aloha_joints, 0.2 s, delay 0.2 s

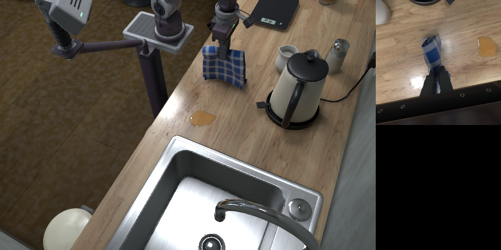R joints 9 9 -1 122 0 49 -10, 379 -94 1052, 0 0 -100, 0 -100 0, 9. Camera 645 -819 1807, -28 46 -84, 89 44 -5
[0.153, 0.160, -0.022, 2.132, 0.005, 0.850, -0.179, 0.08]

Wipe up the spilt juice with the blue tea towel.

[0.351, 0.369, -0.063, 2.129, 0.042, 0.644, -0.446, 0.04]
